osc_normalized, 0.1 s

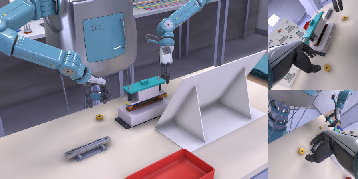R 341 -175 87, 0 0 -100, -11 99 0, 40, tips 15 19 124, 24 73 126, 6 74 126. L 348 156 97, 1 0 -100, -84 55 -1, 40, tips 15 -19 125, 24 -74 126, 7 -74 126. Base. Camera 1396 -706 713, -75 50 -44, 57 82 -3

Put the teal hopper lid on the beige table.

[0.028, -0.032, 0.024, -0.002, -0.001, -0.237, 0.17, 0.000, 0.000, 0.000, 0.000, 0.000, 0.000, 0.000, 0.000, 0.000, 0.077, -0.038, 0.113, 0.004, 0.003, 0.091, 0.17, 0.000, 0.000, 0.000, 0.000, 0.000, 0.000, 0.000, 0.000, 0.000, 0.000, 0.000, 0.000]
